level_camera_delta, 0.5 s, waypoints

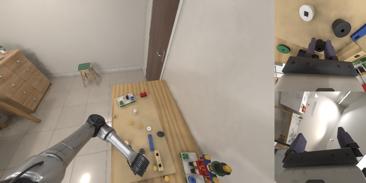R 83 -156 -465, -81 20 -56, 15 -84 -52, 94. L 11 762 13, -3 100 5, 87 0 49, 28. Base. Head 25 51. Camera 833, 0 78 63, 100 0 0

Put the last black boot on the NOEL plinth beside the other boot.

R500500500 L491469527499512500495 B500500500
